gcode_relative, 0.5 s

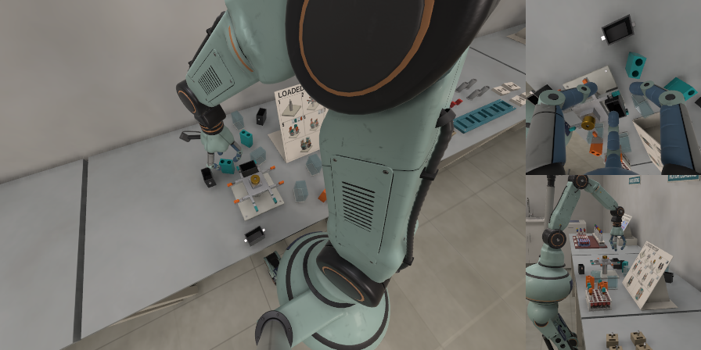R 399 156 173, 0 -2 -100, 61 -79 1, 54, tips 0 -35 146, 30 18 147, -30 18 147. Base. Camera 31 182 666, 45 -21 -87, -42 -91 0

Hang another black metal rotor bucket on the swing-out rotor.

G91 G1 X26.4 Y72.1 Z-50.1 A0.7 B0.2 C40.5 S55.0
M100 (index) 1.2 0.0 -0.1
